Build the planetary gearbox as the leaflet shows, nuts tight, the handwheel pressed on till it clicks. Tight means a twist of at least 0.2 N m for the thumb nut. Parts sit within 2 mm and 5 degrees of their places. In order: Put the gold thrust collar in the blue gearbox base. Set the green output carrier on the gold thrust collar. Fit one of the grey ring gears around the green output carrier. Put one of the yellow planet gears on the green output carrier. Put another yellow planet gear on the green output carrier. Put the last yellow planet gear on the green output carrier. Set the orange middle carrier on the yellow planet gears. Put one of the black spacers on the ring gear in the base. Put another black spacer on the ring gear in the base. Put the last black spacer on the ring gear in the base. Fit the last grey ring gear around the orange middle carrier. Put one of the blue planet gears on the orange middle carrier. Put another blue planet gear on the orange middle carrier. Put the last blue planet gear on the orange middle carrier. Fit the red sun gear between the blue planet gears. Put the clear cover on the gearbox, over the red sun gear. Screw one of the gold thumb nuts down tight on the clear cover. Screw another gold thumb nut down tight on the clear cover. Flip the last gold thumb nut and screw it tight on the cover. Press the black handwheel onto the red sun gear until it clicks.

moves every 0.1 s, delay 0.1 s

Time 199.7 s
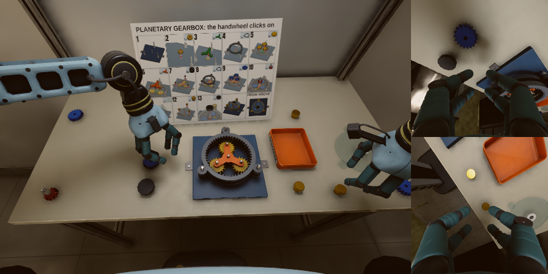C556 R585597293499600500547501588030t518477631i519523632m481522631r481478631e628550230 L475607315525593473573500569020t518518630i519482630m481483630r481517630e399539289 E499556

Lt500492497i500513495m500513495r500487495
Lt500503501i500496501m500493501r500506501
L499494499t500518501i500480502m500478502r500522502
L498488499500499500500t500523502i500473503m500472503r500528503
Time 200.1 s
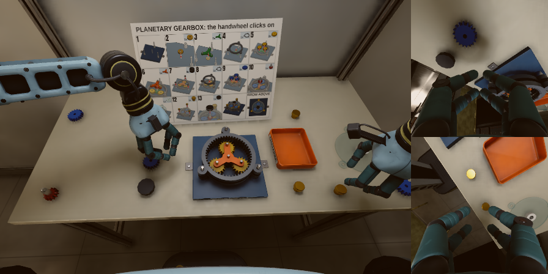C556 R585597293499600500547501588030t518477631i519523632m481522631r481478631e628550230 L476607315526593473572500570006t518513629i519491628m481492628r481508628e399539288 E499556

L493485501500489500500
L486487503500475500500
L479493505500462500500
L474498505500454500500
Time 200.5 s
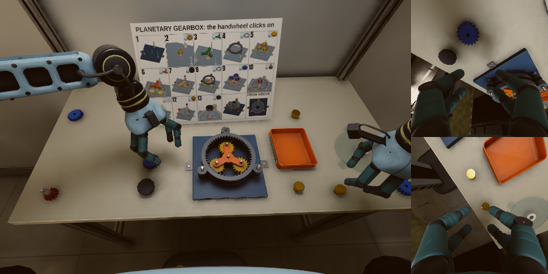C556 R585597293499600500547501588030t518477631i519523632m481522631r481478631e628550230 L474603315529593476564500577053t518535631i519466631m481466631r481534631e396538286 E499556

L475503505500455500500
L478506505500461500500
L485510503500473500500
L492513502500485500500
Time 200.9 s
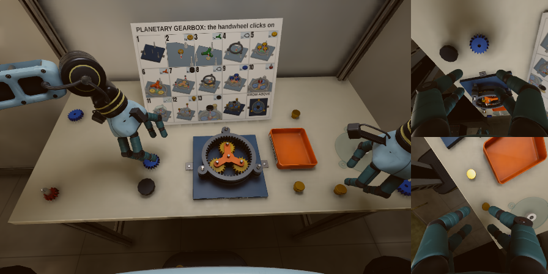C556 R585597293499600500547501588030t518477631i519523632m481522631r481478631e628550230 L466604318537593494516500599055t518536631i519464631m481464631r481536631e386539275 E499556

L496512500
hold
L499502499
hold
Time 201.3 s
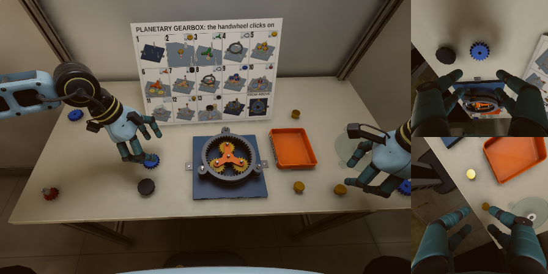C556 R585597293499600500547501588030t518477631i519523632m481522631r481478631e628550230 L465607319537593497507500600055t518536631i519464631m481464631r481536631e385540274 E499556

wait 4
L500500499
L501500499e502495502
Le503496503
hold
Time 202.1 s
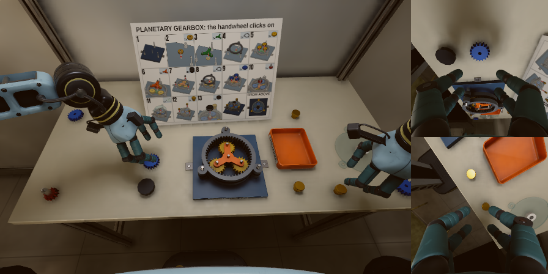C556 R585597293499600500547501588030t518477631i519523632m481522631r481478631e628550230 L465607318537593497508500600055t518536631i519464631m481464631r481536631e385540274 E499556

hold
hold
L499505499
L499512499
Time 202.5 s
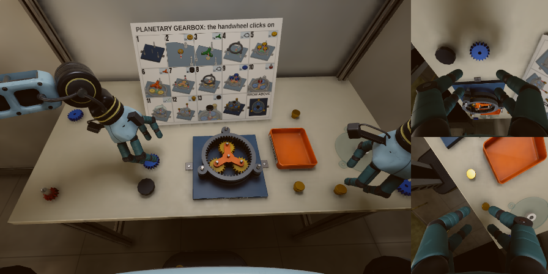C556 R585597293499600500547501588030t518477631i519523632m481522631r481478631e628550230 L465607319537593497508500600055t518536631i519464631m481464631r481536631e386539274 E499556

L499524499
L499533499500501499500
L499537499
L499534499
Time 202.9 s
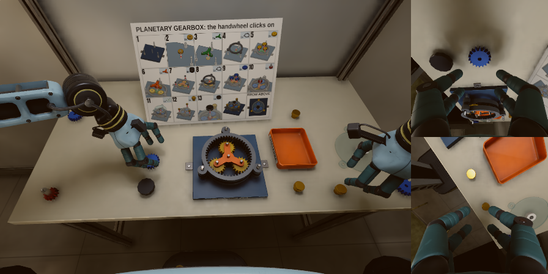C556 R585597293499600500547501588030t518477631i519523632m481522631r481478631e628550230 L465615319538593497508500600056t518536631i519464631m481464631r481536631e386541275 E499556

L499526499
L500518499
L500510499
L500505499
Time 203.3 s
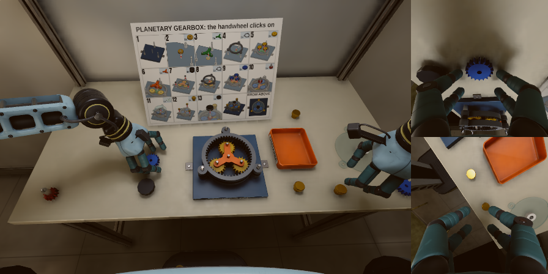C556 R585597293499600500547501588030t518477631i519523632m481522631r481478631e628550230 L465623319538592497509500600056t518536631i519464631m481464631r481536631e387545277 E499556

L499502499
hold
hold
L499501499500500501500i500500501
Lt500500501
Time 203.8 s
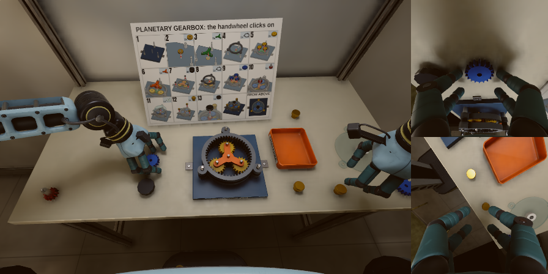C556 R585597293499600500547501588030t518477631i519523632m481522631r481478631e628550230 L465624319538593497508500600056t518536631i519464631m481464631r481536631e387545277 E499556

L498501499
Lt501500501
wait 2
Lt500488500i500512500m500512501r500488501
hold
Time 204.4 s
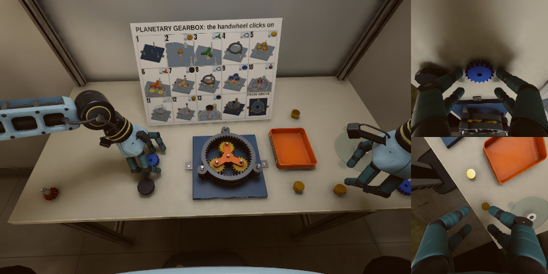C556 R585597293499600500547501588030t518477631i519523632m481522631r481478631e628550230 L464624319537593497509500600055t519536632i519464631m481464631r481536631e387545277 E499556

Lt500488499m500512500r500488500
Lt500496500i500502500m500508500r500492500
Lt500494498i500509498m500505498r500495498
Lt500489497i500517496m500511496r500489496
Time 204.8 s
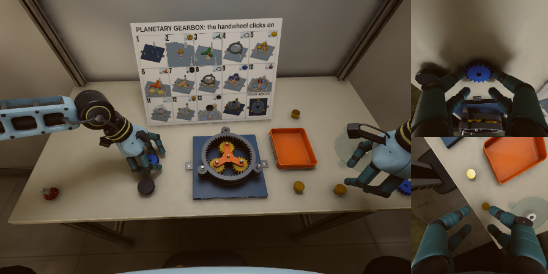C556 R585597293499600500547501588030t518477631i519523632m481522631r481478631e628550230 L464624319537593497508500600043t518529632i519469632m481476631r481524631e387545277 E499556

Lt500486496i500523493m500515494r500485494
hold
L500498499t500485496i500524493m500510496r500490496
L500490499m500505499r500495499
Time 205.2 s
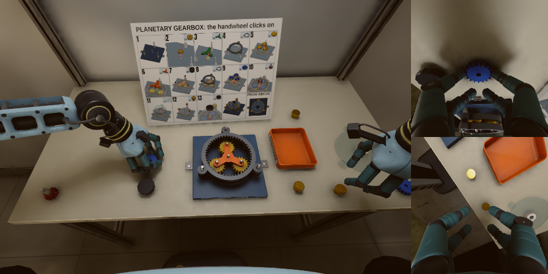C556 R585597293499600500547501588030t518477631i519523632m481522631r481478631e628550230 L464624319537593497508500600041t518527631i519470631m481489627r481511627e387545278 E499556

L506478498500497500500
L518463497500491500500t500489498i500518496m500495503r500505503
L534455494500484500500t500493499i500512498m500490504r500510504e508478509
L550453492500477500500t500492499i500514498m500492503r500508503e518473519
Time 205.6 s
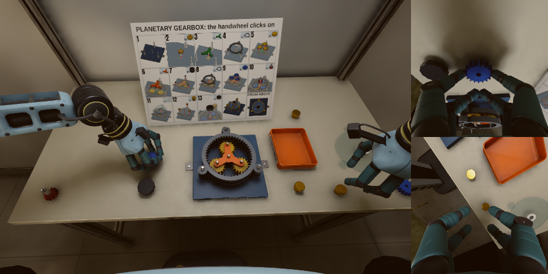C556 R585597293499600500547501588030t518477631i519523632m481522631r481478631e628550230 L466619318537593498505500600041t518527631i519470631m481492626r481508626e387543277 E499556

L562457491500473500500t500490498i500516497m500497501r500503501
L570463490500470500500t500488498i500519496m500502499r500498499
L574471490500469499500t500487497i500521495m500505498r500495498
L576479489500469499500t500486496i500523494m500506497r500494497
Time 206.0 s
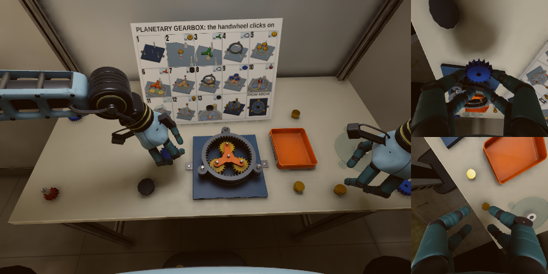C556 R585597293499600500547501588030t518477631i519523632m481522631r481478631e628550230 L484605317535593508478500598042t518528631i519470631m481486629r481514629e396534285 E499556

L569491490500474498500t500485496i500525493m500507497r500493497e567482534
L557504491500481499500i500524493m500505498r500495498
L539514494500488499500
L521518496m500501500r500499500
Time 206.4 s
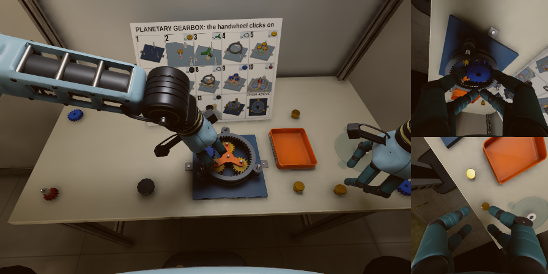C556 R585597293499600500547501588030t518477631i519523632m481522631r481478631e628550230 L506600314531593519450499586041t518527631i519470631m481492626r481508626e416528297 E499556

L508516498
L501510499
L499506499t500490498i500518496m500495502r500505502
L499503499501500499500t500493498i499513497m500490503r500510503
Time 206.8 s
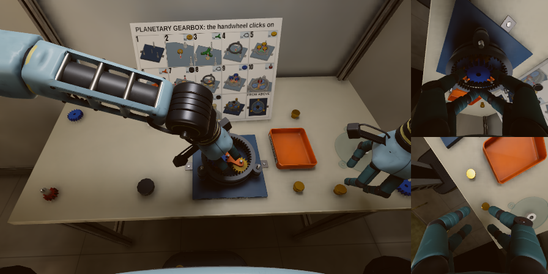C556 R585597293499600500547501588030t518477631i519523632m481522631r481478631e628550230 L512605313530593520445500584041t518527631i519470631m481493626r481507626e423529299 E499556

Lm500491503
Lr500506502
hold
hold
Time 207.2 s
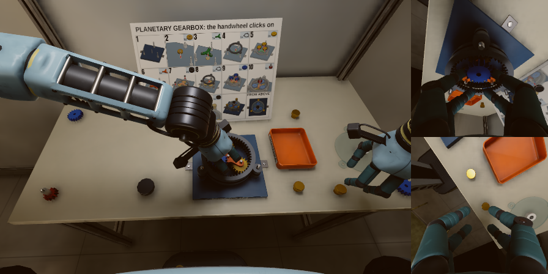C556 R585597293499600500547501588030t518477631i519523632m481522631r481478631e628550230 L512606313531593521445500584042t518528631i519469631m481484629r481516629e423530300 E499556

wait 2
L498500500500501500500
L497501500499503500500
L497504500
L498506500
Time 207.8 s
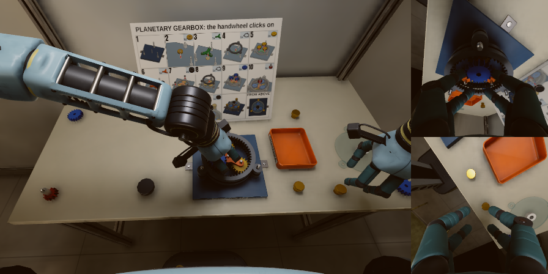C556 R585597293499600500547501588030t518477631i519523632m481522631r481478631e628550230 L512607313531593519447500585042t518528631i519469631m481484629r481517629e422530299 E499556

L499507499
L499507499
L499507499
L499507499
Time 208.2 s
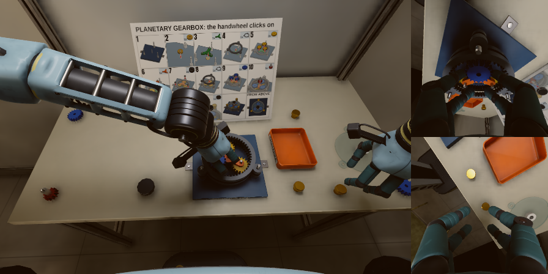C556 R585597293499600500547501588030t518477631i519523632m481522631r481478631e628550230 L512609313532593519447501585042t518528631i519469631m481484629r481517629e422532300 E499556

hold
hold
hold
hold
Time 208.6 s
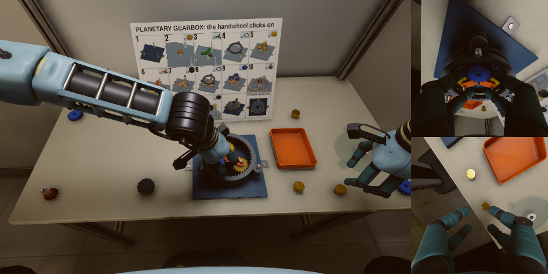C556 R585597293499600500547501588030t518477631i519523632m481522631r481478631e628550230 L512611313532593519447501585042t518528631i519469631m481484629r481517629e423533300 E499556

hold
R505500499499503499500t500494500i500505500m500506500r500494500 Lt500494499i499510498
R514500500498506497500t500487500i500513500m500514500r500486500 L500499500t500498500i500504500
R530502500496513494500 L502499501t500501500i500499500m500499500r500501500
R545503501495518491500 L504499502t500503500i500497500m500496500r500504500
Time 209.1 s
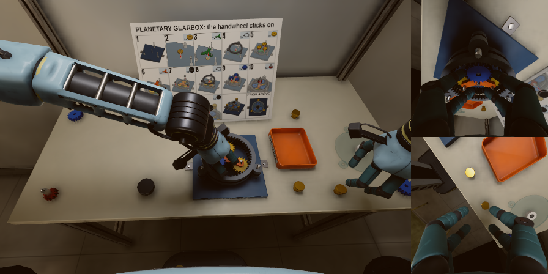C556 R587597293500600499550501587039t518472631i519527632m481527631r481473631e628550230 L512611313532593519447501585043t518528631i519469631m481484629r481517629e423533300 E499556

R558505501492524489500 L505499502t500505499i500495499m500494500r500506500
R565506502490527488500 L506498503t500510499i500491499m500484501r500516501
R569508502489529488500 L503492502t500508500i500493500m500484502r500515502
R570508503488529489500 L498484500t500503500i500499500r500513501
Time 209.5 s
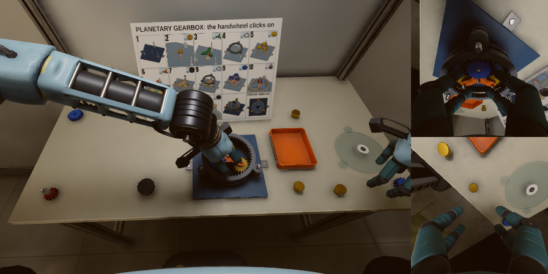C556 R604598294508599490568502573055t518464631i519536632m481536631r481464631e628549228 L513610314532593519447500585053t518533631i519464631m481478629r481522629e424533301 E499556

R570509502487529490500 L480477495500500500500i500503500
R568511502487527491500 L461473490499500502500m500496500r500504500e464482483
R558513501490521492500 L442474485497500504500i500502500e450483474
R546515500493514494500 L430477483496500506500e443485466
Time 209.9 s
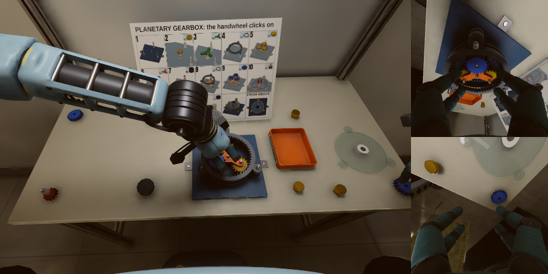C556 R626602294512595472588503547055t518464631i519536632m481536631r481464631e628547233 L509604314531593519447500585057t518537631i519463631m481465631r481535631e419530298 E499556

R529516499 L424482480495500508500
R515514499499503498500 L421485480495500508500
R505510499 L421487479494500509500
L421488479494501509500
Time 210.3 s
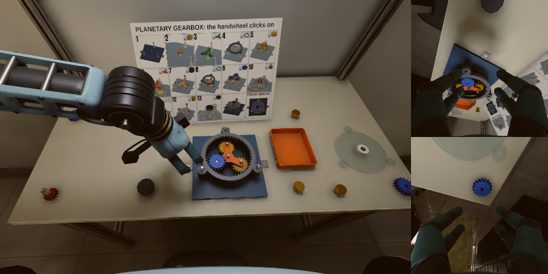C556 R639607294512593464593502535055t518464631i519536632m481536631r481464631e628547237 L486598308525596515447500585057t518537631i519464631m481464631r481536631e399526286 E499556

L420490479494501509500
L420491480494500509500
L420492482494500509500
L420494483494500510500
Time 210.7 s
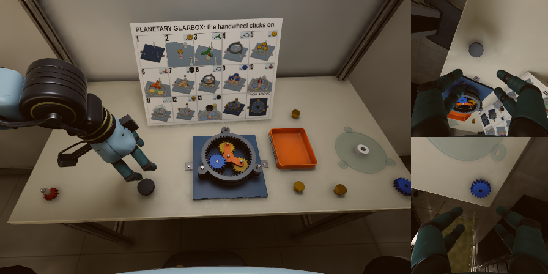C556 R639608294512593465594501535055t518464631i519536632m481536631r481464631e628547238 L461594303517598510447500585057t518536631i519464631m481464631r481536631e382532266 E499556

L420495481494500510500
L420496479494500510500
L421497477494500509500
L423498477495500509500e501536444
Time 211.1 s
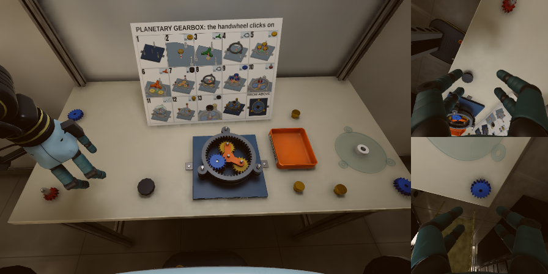C556 R639608294512593465594501535055t518464631i519536632m481536631r481464631e629547238 L435592297508600505447500585057t518536631i519464631m481464631r481536631e374543244 E499556

L432502479496500507500e505533451
L444505483e507527460
L463510489e506518473
L480512494e504510486
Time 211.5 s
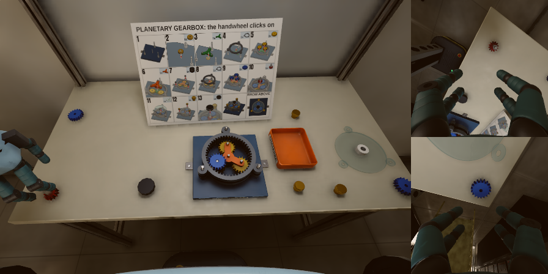C556 R639608295512593465594501535055t518464631i519536632m481536631r481464631e629547238 L412592291502600501448500585056t518536631i519464631m481464631r481536631e374554226 E499556

L492510497
hold
hold
hold
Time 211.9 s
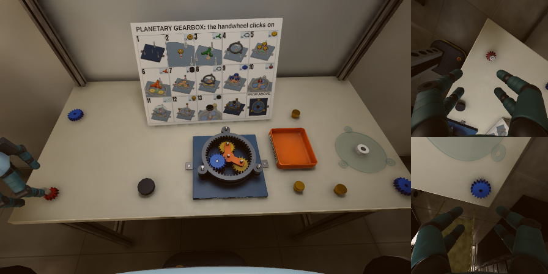C556 R639608295512593465594501535055t518464631i519536632m481536631r481464631e629547238 L407595290500600500448500585056t518536631i519464631m481464631r481536631e375557222 E499556

hold
hold
R500504499
R500511500500500499500 L500500499
R501522500
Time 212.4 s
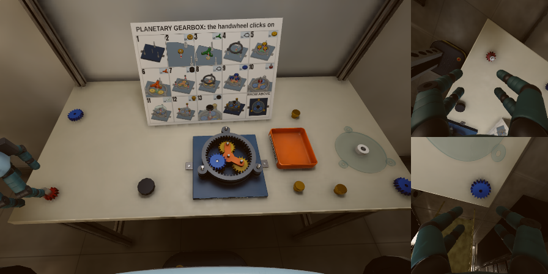C556 R639609295512593465594501535055t518464631i519536632m481536631r481464631e629547238 L407595290500600500448500585056t518536631i519464631m481464631r481536631e375557222 E499556

R501531501
R501535500
R500532500
R500525499
